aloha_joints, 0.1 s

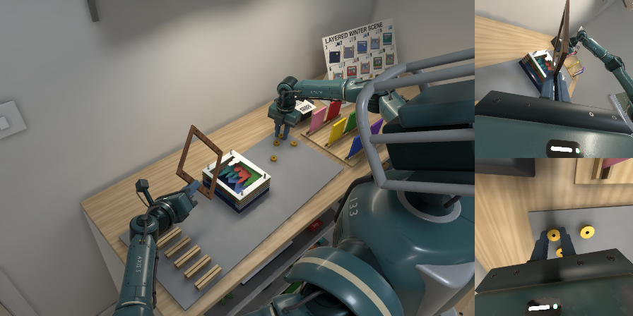R joints 86 42 -106 55 -81 73 -86, 577 -382 825, 0 0 -100, -99 -13 0, 23. L joints 69 57 -84 97 -21 33 -50, 518 106 975, 27 -94 -22, -72 -35 60, 5. Torso joints 365. Base. Camera 9 515 1694, 48 -55 -69, -73 -68 3
[1.207, 0.993, -1.461, 1.692, -0.371, 0.573, -0.879, 0.04, 1.504, 0.735, -1.857, 0.959, -1.415, 1.272, -1.494, 0.21, 0.365, 0.000, 0.000, 0.000]

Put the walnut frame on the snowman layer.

[1.171, 0.997, -1.460, 1.783, -0.333, 0.418, -0.822, 0.00, 1.504, 0.735, -1.857, 0.960, -1.415, 1.272, -1.494, 0.00, 0.365, 0.000, 0.000, 0.000]
